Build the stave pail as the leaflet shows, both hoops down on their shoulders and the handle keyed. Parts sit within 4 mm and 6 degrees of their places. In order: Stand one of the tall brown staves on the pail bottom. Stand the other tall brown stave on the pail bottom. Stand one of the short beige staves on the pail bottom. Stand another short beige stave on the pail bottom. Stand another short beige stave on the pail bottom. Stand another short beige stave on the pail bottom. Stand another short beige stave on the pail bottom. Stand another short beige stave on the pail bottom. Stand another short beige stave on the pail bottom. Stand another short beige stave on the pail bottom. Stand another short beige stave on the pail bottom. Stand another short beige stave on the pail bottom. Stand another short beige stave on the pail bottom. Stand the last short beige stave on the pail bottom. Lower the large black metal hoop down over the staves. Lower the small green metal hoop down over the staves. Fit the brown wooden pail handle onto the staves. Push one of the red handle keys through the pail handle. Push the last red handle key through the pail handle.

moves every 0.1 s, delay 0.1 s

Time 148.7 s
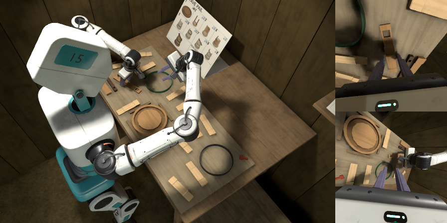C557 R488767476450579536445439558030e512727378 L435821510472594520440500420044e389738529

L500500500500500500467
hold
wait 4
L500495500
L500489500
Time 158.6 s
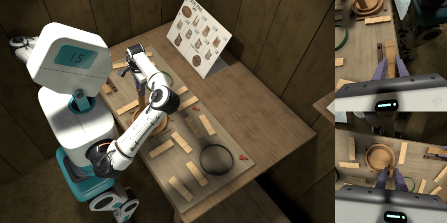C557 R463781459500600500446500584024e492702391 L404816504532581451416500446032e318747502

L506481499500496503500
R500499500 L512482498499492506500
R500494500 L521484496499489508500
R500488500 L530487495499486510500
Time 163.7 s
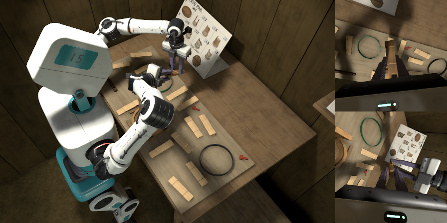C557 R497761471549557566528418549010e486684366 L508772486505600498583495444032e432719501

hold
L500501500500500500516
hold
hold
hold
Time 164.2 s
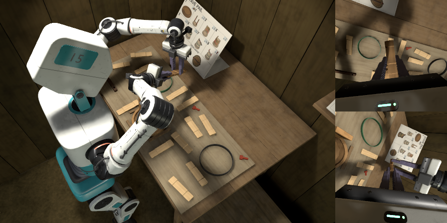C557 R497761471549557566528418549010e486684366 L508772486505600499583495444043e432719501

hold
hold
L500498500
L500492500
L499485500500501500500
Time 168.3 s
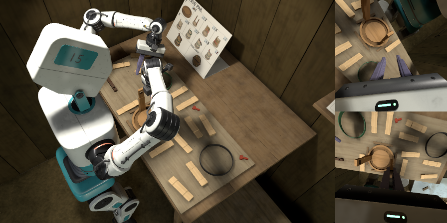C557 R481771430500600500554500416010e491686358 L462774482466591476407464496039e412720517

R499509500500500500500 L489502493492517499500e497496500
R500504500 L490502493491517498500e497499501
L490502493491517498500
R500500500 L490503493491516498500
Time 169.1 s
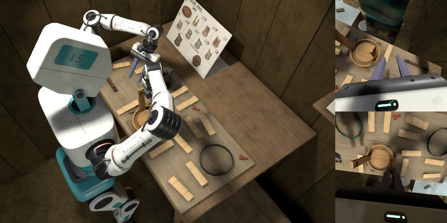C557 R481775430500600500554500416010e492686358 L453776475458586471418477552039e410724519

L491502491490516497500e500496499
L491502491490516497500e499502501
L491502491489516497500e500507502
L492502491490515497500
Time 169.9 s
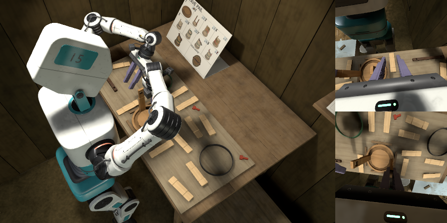C557 R481775430500600500554500416010e492686358 L446778469451581468445500583039e410726520

hold
hold
R499503502500500501500
R498506504499500501500
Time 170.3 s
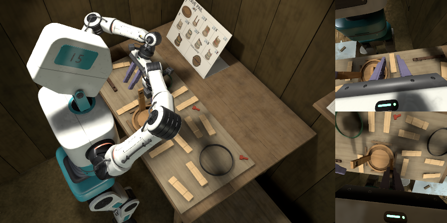C557 R481775430499600500554500416010e492686359 L446778469451581468445500584039e410727520

R499506503499500501500
R499505502
R500505500 L500500500
R500506500
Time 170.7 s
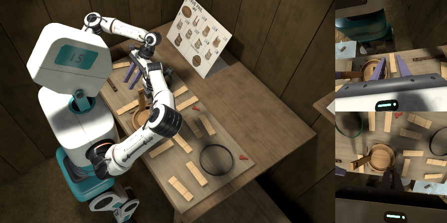C557 R481778431498600499554500416010e493687361 L446778469451581468445500584039e410727520

R500507500
R500507500
R500506500
R500504499
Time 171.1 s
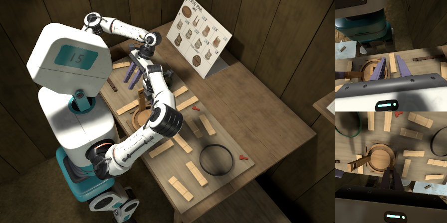C557 R481781431498600499554500416010e493688362 L446778469451581468445500584039e410727520

hold
R500500500
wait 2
R500500500500500500514 L503496502502498496500
L507491505503495492500
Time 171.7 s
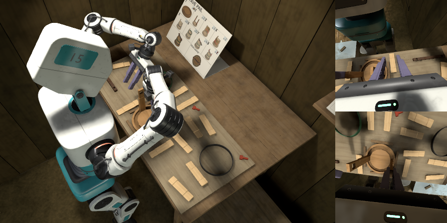C557 R481781431498600499554500416010e493688362 L446778469452581468445500583039e409726520

L511483508503493488500
L515476511504491486500
L517473512504491486500
R500499500 L517473513504491486491e481485501
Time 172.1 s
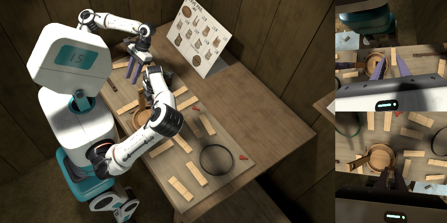C557 R481781431498600499554500416024e493688362 L452769473472590468436507576039e402721522

R500494500 L517473513504491486500e480486501
R500487500 L516473513503491485500e481489501
R500482500 L516473513503491485500
R500479502 L517473512503490485500
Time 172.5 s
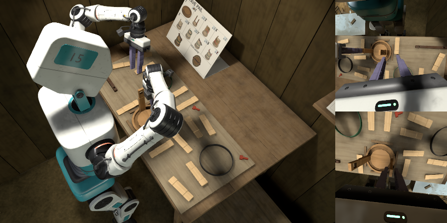C557 R481777431498600499554500416024e492687360 L459757479497595470429519568030e393716522

R504481508501500498500 L517472513502490486500
R508488516502499497522 L517472513502491486500
R513501529503499496500e495501520 L517472513502491485500
R519512539503499495500e496506531 L517471514502491485500
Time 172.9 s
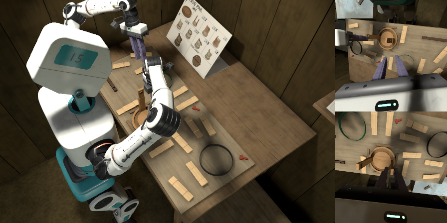C557 R483771436502600502555501416024e490686364 L467744484522594475425533558030e387714523

R520518543504499495500e498511534 L516471514501491485500
R520521542504499495500 L516471514501491485500
R520524540504500494500 L516470514501491485500
R519526540505500494500 L516471513500491485500e488497499
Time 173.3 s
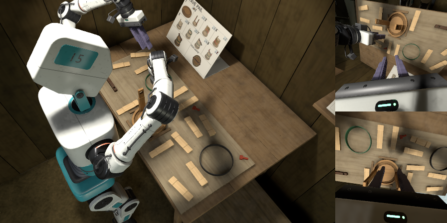C557 R492779454509599506556500417046e490692380 L474731490546586481428549548030e382713523

R518528539505499494500 L512477510500493488500
R518530537505499494500 L507485506500496492500
R517531536505499494500 L504493503
R517532536504499494500e503532527
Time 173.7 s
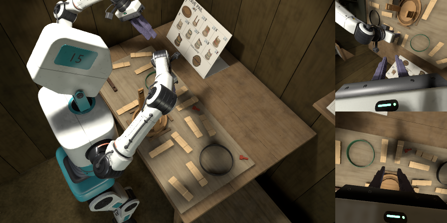C557 R501791471517598512556500417046e489702394 L479722494561578485432561542030e379712522

R516534535504499494500e508540524
R516534532505499494500e507540521
R513529527504499495500e504536516
R509523521503500496500e503532512
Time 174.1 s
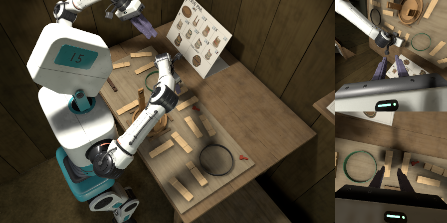C557 R508806485525595517558499418046e492719403 L479722494561578485432561542030e379712523

R506515513503500497500e502519506
R504508507e501508501
hold
hold
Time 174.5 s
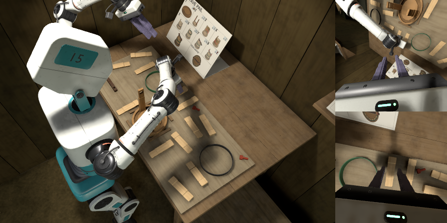C557 R510811490528594519558500418046e492725406 L479722494561578485432561542030e379712523

hold
hold
hold
R501507500
R501515500e502511502
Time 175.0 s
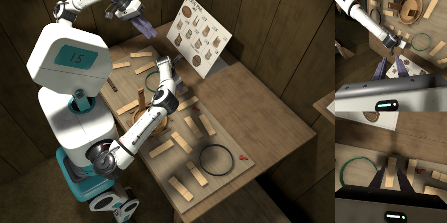C557 R510811490528594520558500418046e492726406 L479722494561578485432561542030e379712523

R500519500e504516502
R500518500e503514502
R501514500e502511501
R500510500
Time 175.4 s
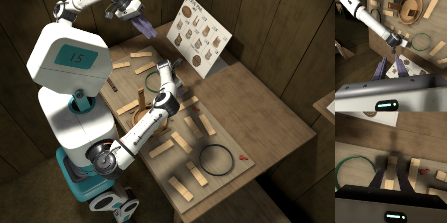C557 R510819490528594520558500418046e494732406 L479722494561578485432561542030e379712523

R500505500
hold
hold
R499501500500500500460
R499501500500500500460
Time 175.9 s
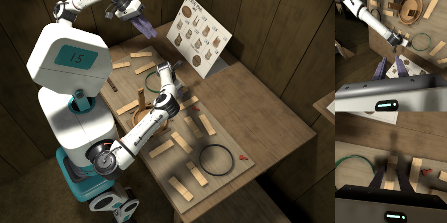C557 R510821490528594520558500418046e494733406 L479722494561578485432561542030e379712523

R500500500500500500460
hold
R500500500500501500467
R500500500
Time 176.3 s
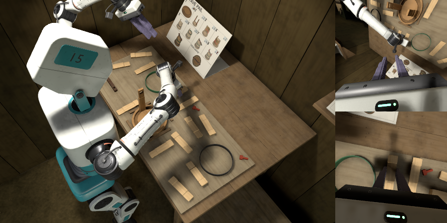C557 R510821490528594520558500418032e494733406 L479722494561578485432561542030e379712523

hold
hold
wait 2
R500495500
R500489500
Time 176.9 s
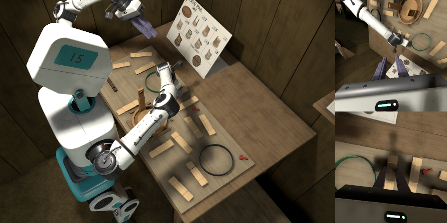C557 R510821490528594519557500418032e494732406 L479722494561578485432561542030e379712523

R500484500
R500481499 L501500499
R501480495501503503500 L504503494
R504480490503506507500 L509508487
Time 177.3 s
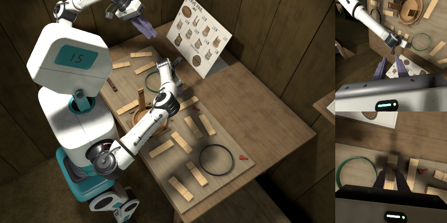C557 R510813490527594520556502417032e495728404 L480723493561578485432561542030e380712522

R506482483505509511500 L515514477
R509482476505511513500 L520518469
R510483473504512514500 L523520466
R510483473504512514500 L523521466e520492494
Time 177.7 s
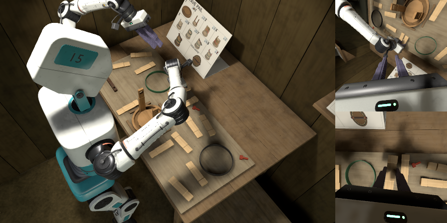C557 R514804480513596524540517410032e504723390 L488730480561578485432560542030e387711521

R509483473503512514500 L522521466
R509482473502512514500 L521519466
R510482473502512514500 L522520466
R510482474501511514500 L523521466
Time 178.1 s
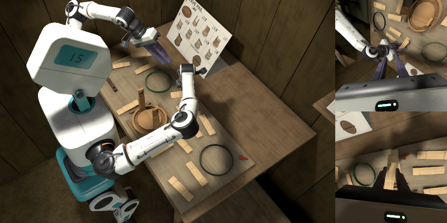C557 R518796468498596528518528406032e512722375 L497739465561578485432560542030e398708517

R510482473500511514500 L522520465
R509482473500512514500 L522520466
R509482473500512514500 L522520466e529494482
R509482473499511514500 L521519467
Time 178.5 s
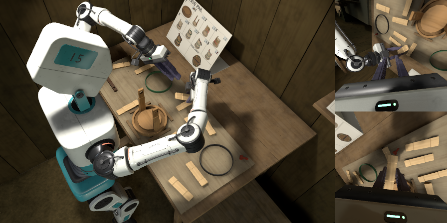C557 R522788456482593531494530405032e515722362 L507749449560578485432560542030e412706510

R510482473498511515500 L518516472
R510482473498511515500 L514513478
R509481473498511514500 L509508487
R509481474497510514500 L504503494
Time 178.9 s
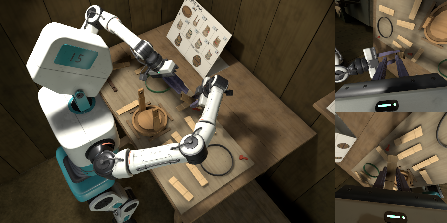C557 R526780444468588534471525407032e516724353 L514755439561578485432560542030e420705504

R508484478497508512500 L501501498
R506489483497506510500
R504493490498504506500
R502497495499502503500
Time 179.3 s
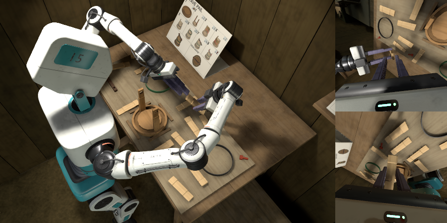C557 R529774436458584534459516410032e517724350 L514755439561578485432561542030e421705503

R500499498
hold
hold
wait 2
L505506499500499500500
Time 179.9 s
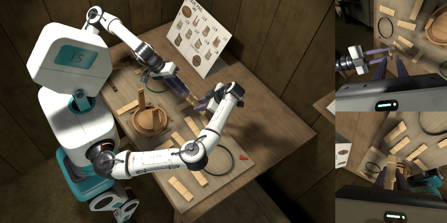C557 R529774435457584534458515410032e517724350 L514755439561578485433561542030e421705503

L511513498
L515519496
L516520496
L513516497500500499500
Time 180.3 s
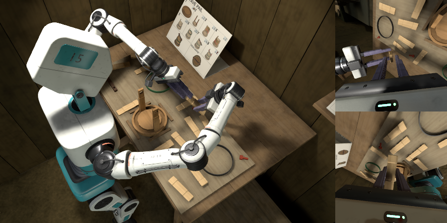C557 R529774435457584534459515410032e517724350 L520762437561578486432561541030e426709501

L508511498
L504505499
L501502499
hold
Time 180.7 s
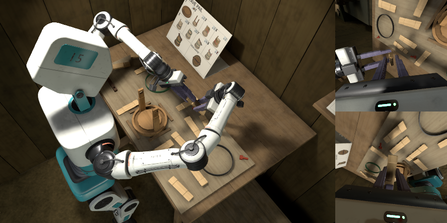C557 R529774435457584534459516410032e517724350 L522765437561578486433561541030e428710500

L500500500500500500470
hold
hold
hold
L500500500
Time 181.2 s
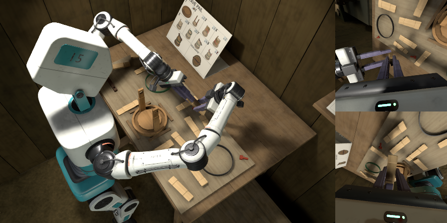C557 R529774435457584534459515410032e517724350 L522765437561578486433561541011e428710500

hold
R500500500500500500516
hold
hold
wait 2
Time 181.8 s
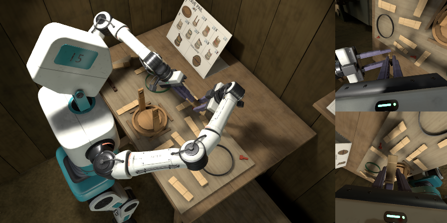C557 R529774435457584534459515410048e517724350 L522765437561578486433561541010e428710500

hold
R501499500
R503494498
R506488494
R508489486497503499500
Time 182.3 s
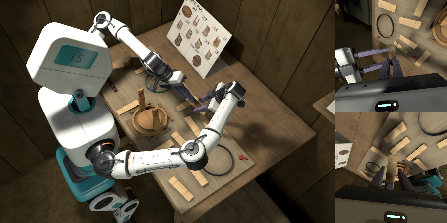C557 R530772434457584534459515410048e516724350 L522765437561578486433561541010e428710500

R508495479494506497500 L499500500501500501500
R504510470492507496500e496491476 L495503499502500505500
R500523463490508496503e496496469 L491506497502501509500
R499528460490510495500e495499464 L485510495503501512500
